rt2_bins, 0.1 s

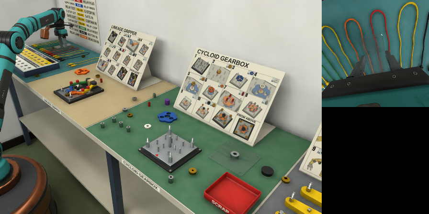R 973 281 897, 0 0 -100, -32 -95 0, 56. Base. Camera -473 -1258 1498, 77 39 -50, 44 -90 0

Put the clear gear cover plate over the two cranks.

0 128 128 128 128 128 128 147 128 128 128
